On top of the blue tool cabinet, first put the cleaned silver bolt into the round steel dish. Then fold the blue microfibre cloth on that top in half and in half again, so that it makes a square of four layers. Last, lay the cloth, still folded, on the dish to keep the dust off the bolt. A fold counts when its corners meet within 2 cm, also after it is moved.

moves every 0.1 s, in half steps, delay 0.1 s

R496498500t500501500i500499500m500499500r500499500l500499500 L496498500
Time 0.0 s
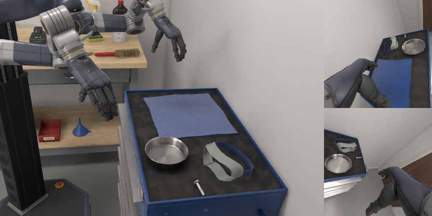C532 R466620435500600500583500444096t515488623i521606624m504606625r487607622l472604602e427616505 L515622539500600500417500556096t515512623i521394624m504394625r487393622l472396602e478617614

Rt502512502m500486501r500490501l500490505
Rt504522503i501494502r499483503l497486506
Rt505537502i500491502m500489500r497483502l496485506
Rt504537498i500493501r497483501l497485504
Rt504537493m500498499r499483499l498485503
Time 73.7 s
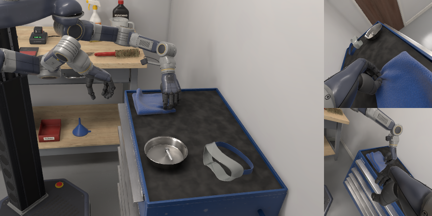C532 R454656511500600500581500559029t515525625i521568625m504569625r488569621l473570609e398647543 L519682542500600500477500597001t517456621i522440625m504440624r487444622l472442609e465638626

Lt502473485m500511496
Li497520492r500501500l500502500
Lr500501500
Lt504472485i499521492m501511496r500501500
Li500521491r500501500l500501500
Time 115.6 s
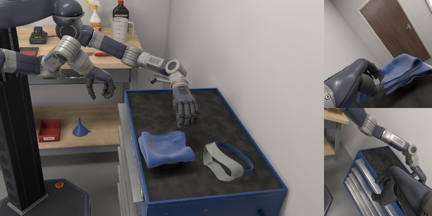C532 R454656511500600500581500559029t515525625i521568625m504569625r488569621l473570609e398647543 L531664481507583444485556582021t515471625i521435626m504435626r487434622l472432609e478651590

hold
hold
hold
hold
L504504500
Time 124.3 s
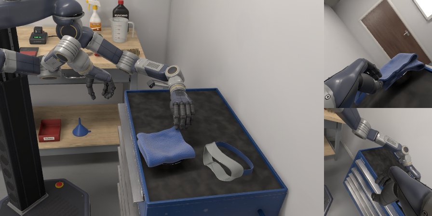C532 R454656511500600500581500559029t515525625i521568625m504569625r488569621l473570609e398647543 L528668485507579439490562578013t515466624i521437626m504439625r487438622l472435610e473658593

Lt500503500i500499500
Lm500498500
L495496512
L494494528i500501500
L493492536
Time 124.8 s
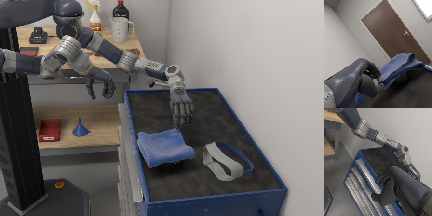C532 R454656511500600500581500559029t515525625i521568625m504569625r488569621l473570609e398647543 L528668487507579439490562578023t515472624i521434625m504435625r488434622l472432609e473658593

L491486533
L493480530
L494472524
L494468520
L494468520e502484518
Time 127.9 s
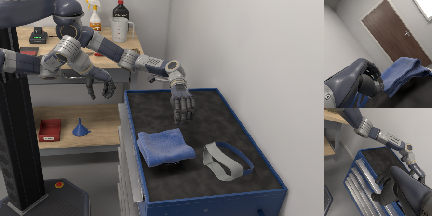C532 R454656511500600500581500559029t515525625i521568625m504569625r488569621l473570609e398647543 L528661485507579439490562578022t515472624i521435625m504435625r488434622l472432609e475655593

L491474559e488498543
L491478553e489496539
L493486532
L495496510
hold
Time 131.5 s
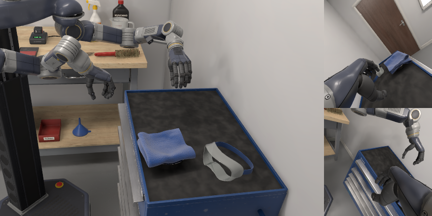C532 R454656511500600500581500559029t515525625i521568625m504569625r488569621l473570609e398647543 L525643522507592461483539590060t515491624i521416625m504416625r488415622l472413609e472637618

L496498500500500500500
hold
hold
hold
hold
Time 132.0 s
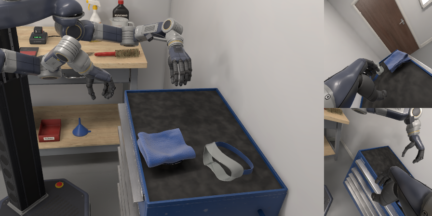C532 R454656511500600500581500559029t515525625i521568625m504569625r488569621l473570609e398647543 L525643523507593463482538591060t515491624i521416625m504416625r488415622l472413609e472636619

hold
hold
hold
hold
hold
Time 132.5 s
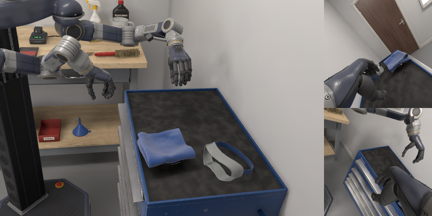C532 R454656511500600500581500559029t515525625i521568625m504569625r488569621l473570609e398647543 L525643523507592463483538591060t515491624i521416625m504416625r488415622l472413609e472636619

done
